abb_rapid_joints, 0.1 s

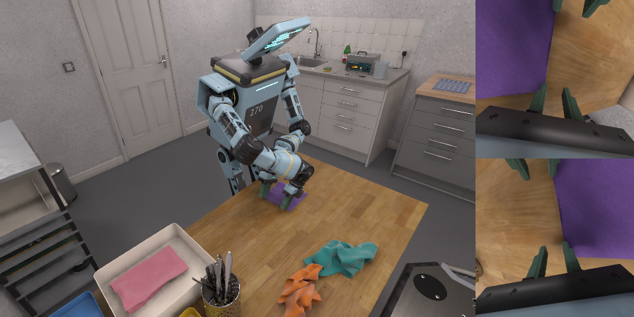R joints 86 24 -113 85 73 -86 -113, 416 -216 780, -14 -42 -90, -6 91 -42, 30. L joints 50 -7 -82 81 37 -64 82, 286 -220 781, 3 -47 -88, -2 -88 47, 30. Torso joints 492. Base. Camera 921 -1001 1651, -60 59 -54, 72 70 -4
T_ROB_R: MoveAbsJ [86.1,23.9,-112.5,84.9,73.1,-86.2,-113.0], vmax, fine, tool0;
T_ROB_R: g_MoveTo 29.7;
T_ROB_L: MoveAbsJ [50.3,-7.0,-82.5,80.9,37.4,-64.4,81.8], vmax, fine, tool0;
T_ROB_L: g_MoveTo 29.8;
Set_torso [492.0];
Set_base [0.0,0.0,0.0];

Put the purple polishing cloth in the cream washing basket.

T_ROB_R: MoveAbsJ [86.9,25.4,-112.2,86.6,73.3,-86.5,-113.2], vmax, fine, tool0;
T_ROB_L: MoveAbsJ [50.4,-7.0,-82.1,81.7,37.1,-64.6,82.1], vmax, fine, tool0;
